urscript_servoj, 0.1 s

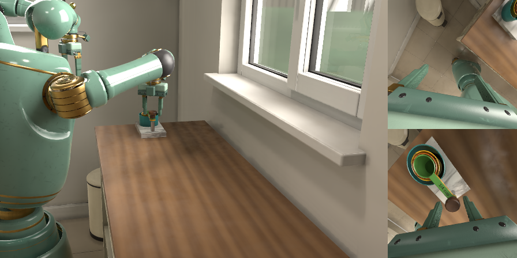R joints 120 5 -105 73 -101 98 -5, 567 10 103, -1 1 -100, 64 -77 -2, 51. L joints 20 134 15 129 164 -92 65, 366 303 246, 0 0 -100, 0 -100 0, 110. Torso joints 188. Base. Camera -349 -1294 541, 63 72 -30, 76 -65 3
servoj([2.0949, 0.0854, -1.8279, 1.2742, -1.7662, 1.7036, -0.0848]) # right
rq_move(138) # right
servoj([0.3569, 2.3390, 0.2654, 2.2472, 2.8597, -1.6038, 1.1317]) # left
rq_move(0) # left
set_torso([0.188])
set_base([0.000, 0.000, 0.0000])

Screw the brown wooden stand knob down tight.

servoj([2.0956, 0.0854, -1.8273, 1.2753, -1.7659, 1.7051, -0.0801]) # right
rq_move(145) # right
set_base([0.000, 0.000, -0.0003])
